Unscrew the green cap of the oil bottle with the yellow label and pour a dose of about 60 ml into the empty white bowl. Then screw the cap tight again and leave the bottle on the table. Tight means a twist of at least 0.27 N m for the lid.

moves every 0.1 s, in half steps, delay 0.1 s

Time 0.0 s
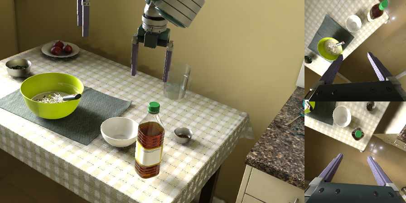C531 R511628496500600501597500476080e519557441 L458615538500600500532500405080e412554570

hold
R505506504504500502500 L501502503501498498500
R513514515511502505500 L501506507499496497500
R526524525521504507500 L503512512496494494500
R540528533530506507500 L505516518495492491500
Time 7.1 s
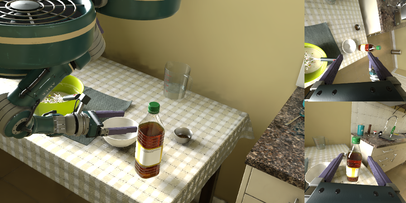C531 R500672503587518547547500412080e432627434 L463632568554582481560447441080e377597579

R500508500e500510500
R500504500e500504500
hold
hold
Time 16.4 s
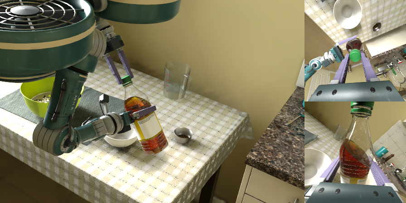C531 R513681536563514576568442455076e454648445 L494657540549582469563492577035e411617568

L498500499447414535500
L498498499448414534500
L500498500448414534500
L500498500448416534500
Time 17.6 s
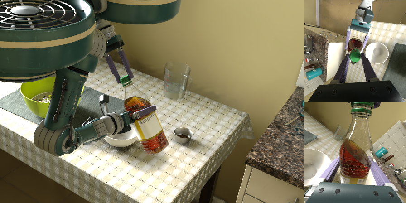C531 R513681536563513577568442455076e454648445 L494656540548583469415552507035e413624563

L500498500449416530500
L502498501458428525500
L502498501467444520500
L499498502482468512500
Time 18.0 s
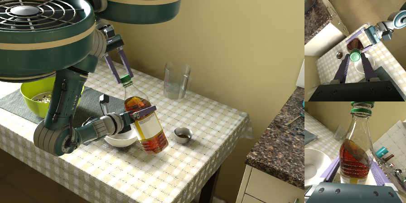C531 R513681536563514577568443454076e454648445 L494656540548582469423522440035e413627560

L497494501
hold
hold
R502496501498498499500
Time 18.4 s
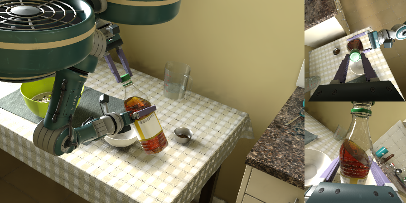C531 R513681536563514577568443454076e454648445 L493655540548582469429516432035e413628560

hold
L502500501
hold
L496490505
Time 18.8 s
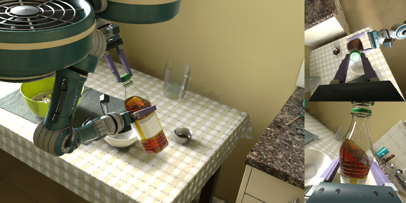C531 R513681536562514577569443455076e454648445 L493655540548582469429516432035e413628560

L484472510
L477458518
L474454519
R503502499497502497500 L480464515
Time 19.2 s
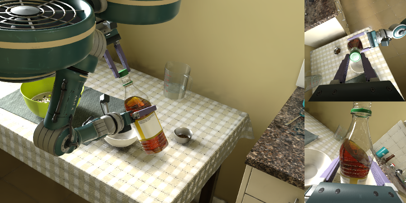C531 R513681536562514577569443455076e454648445 L490651542549582469429517432035e412626562

R508508497493502492500 L490482508
R513516495486504487500 L497494501499500502500
R520524494482504481500
R523530493479504478500
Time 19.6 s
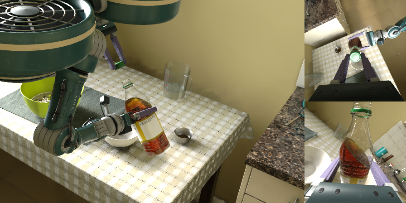C531 R515684535565515575564436458076e454649447 L487646543548582469429516432035e411624564

R524532491477504479500 L502500501
R524532491475506478500
R524532491475506478500
R521532492478506477500e520510520 L502500501
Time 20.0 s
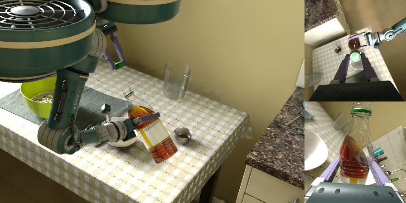C531 R519690534569516571554423465076e456650450 L487646543548582469429516432035e411624564

R519530491478504477500
R515530491478502477500
R512528492478500477500e525506518
R510524493479500478500e526506516
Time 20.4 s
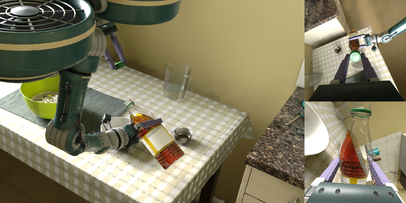C531 R523698532574515566538410478076e461652455 L488646544548582469429516432035e411624564

R509518495484500482500e518504514
R506510496488500488500
hold
hold
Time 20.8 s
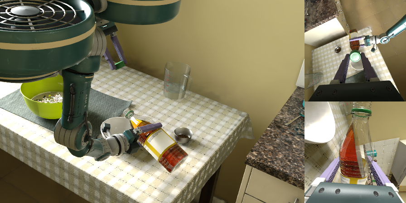C531 R524701531575513565528405487076e464653457 L488646544548582469429516432035e411624564

hold
R502498501
hold
hold
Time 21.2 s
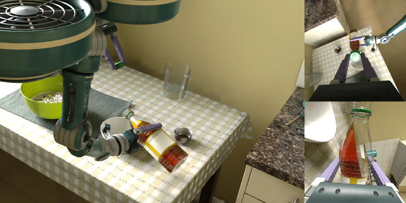C531 R524702531575514565528405487076e464653457 L488646544548582469429516432035e411624564

R502498501497500497500
R503502499494500493500
R503506499492500490500
R503502499490500489500
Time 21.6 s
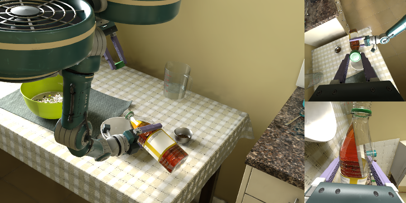C531 R524702531575513564526404488076e464653459 L488646544548582469429516432035e411624564

R503494499490500489500
R503486497490500489500
R503486499492500490500e503500493
R502490501494500493500e507500494
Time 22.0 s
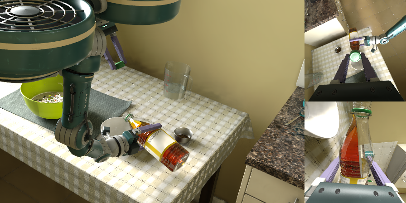C531 R524702530576512564521402494076e464653459 L488646544548582469429516432035e411624564

Re505500498
hold
hold
R503496499
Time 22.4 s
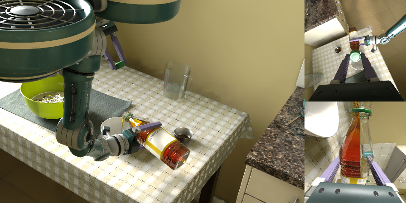C531 R524701530576512563519402495076e465653458 L488646544548582469429516432035e411624564

hold
hold
hold
hold
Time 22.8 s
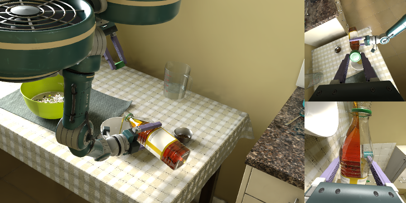C531 R524701530576512563519402495076e465653458 L488646544548582469429516432035e411624564

hold
hold
hold
hold
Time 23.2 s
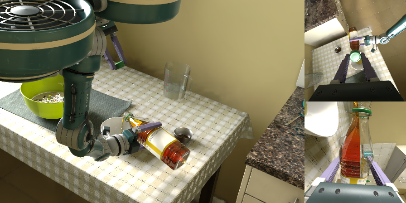C531 R524701530576512563519402495076e465653458 L488646544548582469429516432035e411624564

hold
hold
hold
R502496501497500497500
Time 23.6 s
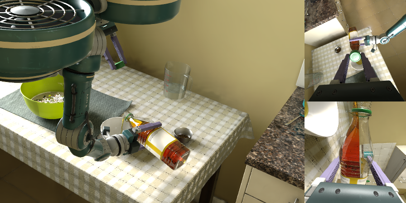C531 R524701530576512563519402495076e465653458 L488646544548582469429516432035e411624564

R502494501
R502494501498500495500
R502496501
hold
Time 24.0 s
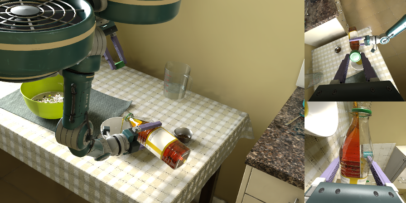C531 R524700530577511563517402496076e465653458 L488646544548582469429516432035e411624564

hold
hold
hold
hold
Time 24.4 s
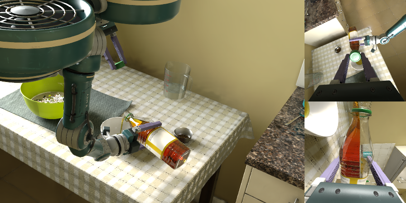C531 R525700530577511563517402496076e465653458 L488646544548582469429516432035e411624564

hold
hold
hold
hold
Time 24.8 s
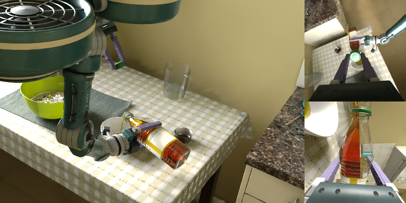C531 R525700530577511563517402496076e465653458 L488646544548582469429516432035e411624564

hold
hold
hold
hold
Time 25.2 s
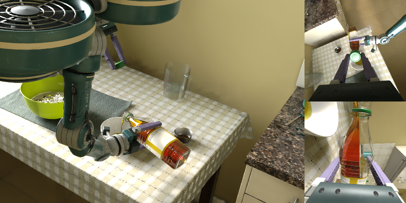C531 R525700530577511563517402496076e465653458 L488646544548582469429516432035e411624564

hold
hold
R502498501498500499500
R502504501503500503500
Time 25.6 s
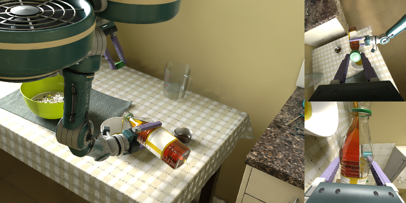C531 R524700530577511563517402496076e465653458 L488646544548582469429516432035e411624564

R500510500507500508500
R499506502510500511500
R498496504511500514500
R498486504511500514500
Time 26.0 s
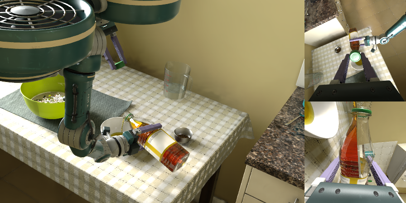C531 R524702531576512564523403491076e466653458 L488646544548582469429516432035e411624564

R498480504512500512500
R497478503511500509500
R496476505511500509500
R492472507513500515500
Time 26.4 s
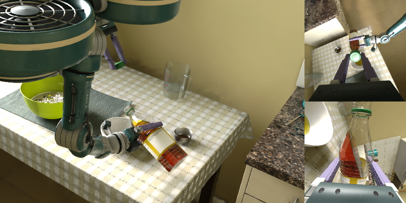C531 R524699531574514565534408482076e464652455 L488646544548582469429516432035e411624564

R489468510518498519500
R484464510521496521500
R481460509524496520500
R478458510524496520500
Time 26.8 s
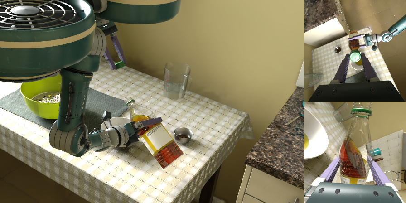C531 R520693533571517569549418470076e461651449 L488646544548582469429516432035e411624564

R477458512524494520500
R477458512522494519500
R476460509520494518500e487492479
R480466506519494517500e490494482
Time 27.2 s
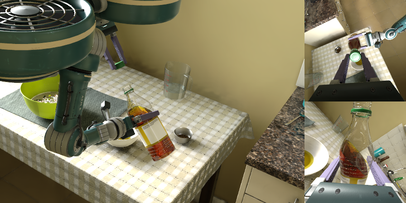C531 R516686535566516573561431460076e460649446 L488646544548582469429516432035e411624564

R487474505515496511500e497496488
R496484505507498503500e501498494
Re501498498
R502496501
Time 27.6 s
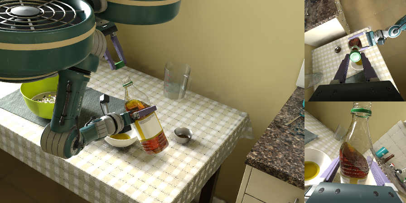C531 R513681536562514577568442455076e459648443 L488646544548582469429516432035e411624564

hold
R500496500500500500500
hold
hold
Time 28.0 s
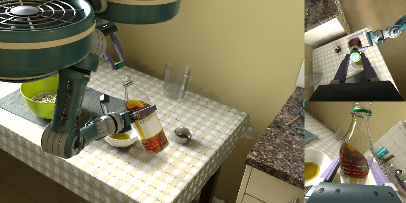C531 R513681536562514577568442455076e459648443 L488646543548582469429516432035e411624564

hold
hold
hold
hold
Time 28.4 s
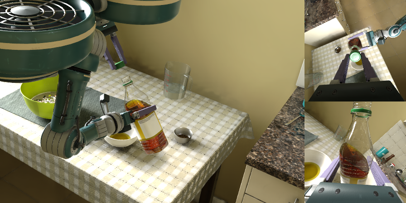C531 R513681536562514577569443455076e459648443 L488646544548582469429516432035e411624564

hold
hold
hold
hold
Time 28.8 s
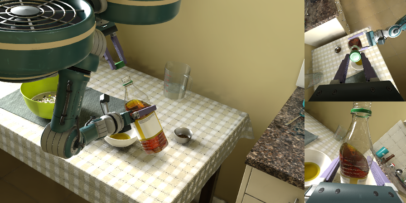C531 R513681536562514577569443455076e459648443 L488646544548582469429516432035e411624564

L508510497
L515522491
L522534486
L524540485
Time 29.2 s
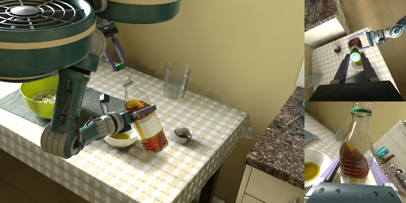C531 R513681536562514577569443455076e459648443 L489648543548582469429516432035e411625563

L521534487
L515526491
L511516496
L509514495501504498500
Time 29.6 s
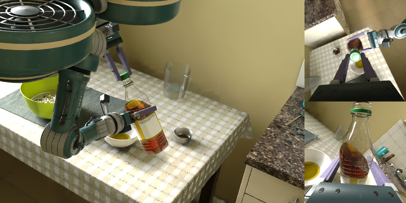C531 R513682536563515577569443455076e459648443 L493654540548582469429516432035e413627560

L505512494510520493500
L503510493522540486500e499492508
R497488507 L503510493537566477500
L503510493548586471500
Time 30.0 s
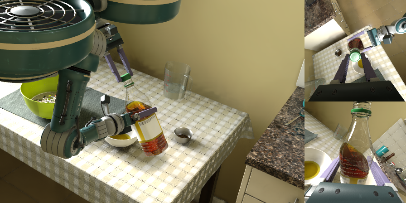C531 R513682535563515576569443454076e459648443 L494655540549582470423525442035e413627561

L503502499553592465500
L501500498554594463500
L501500498554592463500
L501500498554594463500
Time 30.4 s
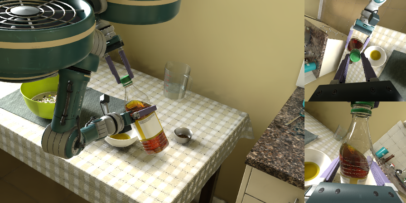C531 R513681536562514577568442455076e459648443 L494656540548582469415553509035e413624564

L501500498553594465500
L501500498553594465500
L501502498553594465500
L501502498551594464500
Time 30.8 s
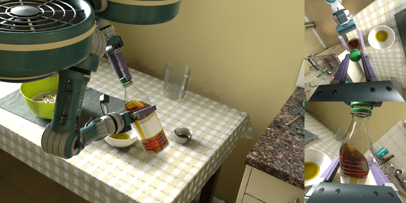C531 R513681536562514577568442455076e459648443 L494656540548582470458552574035e412621566

L501500498551594464500
L501500498553594465500
L501500498553594465500
L501502498550594466500
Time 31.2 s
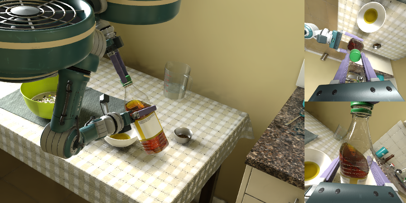C531 R513681536563514577568442455076e459648443 L494657540548582470534514593035e412618568

L501502498550594466500e499484508
L499502497553594465500
L499500497553594465500
L501502498553596465500
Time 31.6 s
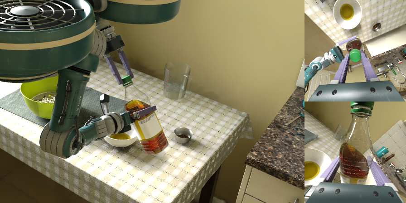C531 R513681536563514577568442455076e459648443 L494657540549582470581471551035e411615569

L501502498554596467500
L501502498552592466500
L499502497545580472500
L500502500537566477500
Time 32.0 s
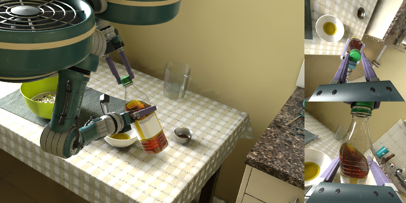C531 R513681536563514577568443455076e459648443 L494657539549582469581444480035e411613570

L500502500528550482500
L500502500521540487500
L500502500517528492500
L500502500511520494500
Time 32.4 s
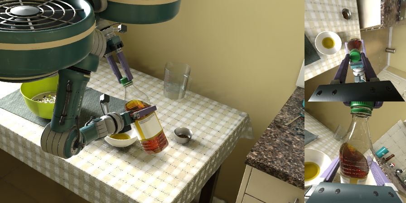C531 R513681536562514577569443455076e459648443 L494657539549581469563442447035e411613570

hold
L500502500
L500502500501502503500
hold
